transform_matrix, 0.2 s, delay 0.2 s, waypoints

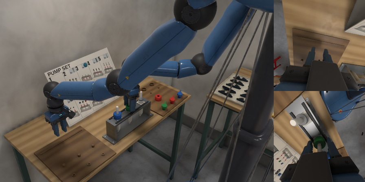R 430 81 930, -1 1 -100, -93 36 1, 50. L 573 394 887, 0 0 -100, 0 -100 0, 30. Base. Camera -261 859 1710, 53 -64 -55, -76 -65 2
right matrix: -0.360 -0.933 -0.008 0.430 -0.933 0.360 0.005 0.081 -0.002 0.010 -1.000 0.930; gripper: 0.050
left matrix: 1.000 -0.004 0.001 0.573 -0.004 -1.000 -0.002 0.394 0.001 0.002 -1.000 0.887; gripper: 0.030
base: 0.000 0.000 0.000

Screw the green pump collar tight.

right matrix: -0.358 -0.934 -0.009 0.430 -0.934 0.358 0.005 0.081 -0.001 0.010 -1.000 0.930; gripper: 0.048
left matrix: 1.000 -0.004 0.006 0.573 -0.004 -1.000 0.001 0.394 0.006 -0.001 -1.000 0.887
